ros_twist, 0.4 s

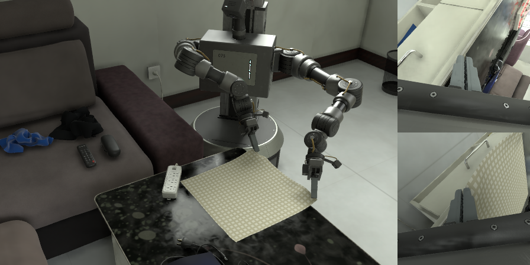R 533 181 25, 59 44 -68, 64 27 72, 2. L 773 427 24, 81 8 -58, 58 -2 81, 2. Camera 2007 321 1026, -82 -22 -53, -26 97 0

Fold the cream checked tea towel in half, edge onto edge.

right_twist: {linear: {x: -0.082, y: -0.027, z: 0.105}, angular: {x: 0.51, y: 0.27, z: -0.41}}
right_gripper: {position: 0.000}
left_twist: {linear: {x: -0.083, y: -0.026, z: 0.108}, angular: {x: 0.33, y: 0.07, z: -0.14}}
left_gripper: {position: 0.000}
